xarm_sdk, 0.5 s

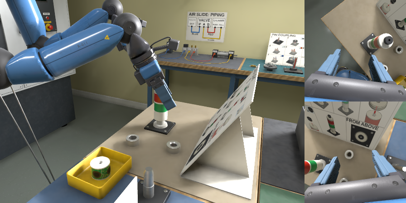R 617 -102 1059, 50 -1 -86, -1 -100 0, 80. L 530 204 1094, 39 7 -92, 19 -98 0, 70. Base. Camera 527 -702 1296, 7 92 -38, 100 -7 1
right.set_servo_cartesian([616.6, -101.8, 1059.4, 180.0, -30.2, -0.6])
right.set_gripper_position(720)
left.set_servo_cartesian([530.4, 203.7, 1093.8, 179.7, -23.6, 11.2])
left.set_gripper_position(631)
base.move(0.0, 0.0, 0.0)

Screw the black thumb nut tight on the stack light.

right.set_servo_cartesian([617.4, -102.0, 1058.8, 179.9, -30.1, -0.6])
left.set_servo_cartesian([529.3, 206.2, 1092.9, 180.0, -24.0, 11.5])
base.move(0.2, -0.2, 0.0)
